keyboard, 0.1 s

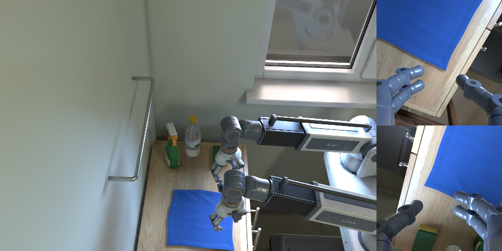R 145 1212 887, 1 100 -5, -95 -1 -33, 44, tips 0 -32 145, 12 29 146, -12 29 146. L 133 1206 690, -1 100 6, 94 -1 33, 45, tips 0 33 145, 12 -29 146, -12 -29 146. Camera 1360, 0 73 69, 100 0 0

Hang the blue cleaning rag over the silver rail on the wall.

R> d2 f13 s2 e4 z6 L> d2 f13 e4 z5
